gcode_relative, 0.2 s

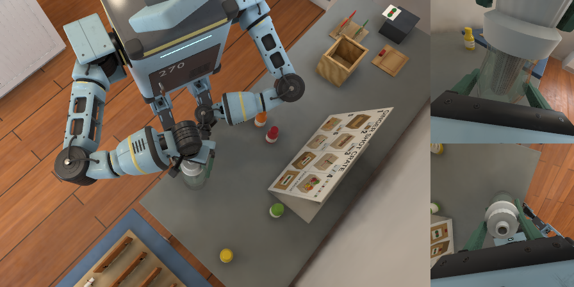R 393 -131 214, 0 0 -100, -69 -73 0, 68. L 393 -131 100, 72 -60 -34, -64 -77 0, 93. Base. Camera 720 -220 1219, -32 17 -93, 47 88 0

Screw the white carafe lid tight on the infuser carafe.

T1 G91 G1 X0.0 Y0.0 Z0.0 A0.0 B0.0 C-0.2 S28.2
T2 G91 G1 X0.0 Y0.0 Z0.0 A0.0 B0.0 C0.0 S84.1
